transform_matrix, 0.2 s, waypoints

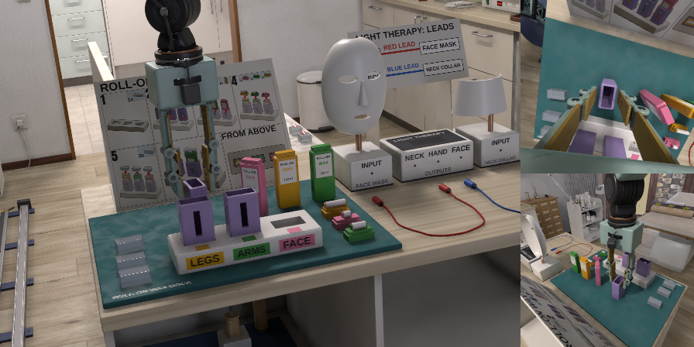R 651 -321 108, 0 0 -100, 99 11 0, 52. Camera 445 -1718 609, 22 92 -33, 96 -27 -8
matrix: -0.115 0.993 -0.003 0.651 0.993 0.115 0.001 -0.321 0.001 -0.003 -1.000 0.108; gripper: 0.052

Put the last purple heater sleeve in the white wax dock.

matrix: -0.106 0.994 -0.003 0.652 0.994 0.106 0.001 -0.322 0.001 -0.003 -1.000 0.100; gripper: 0.025
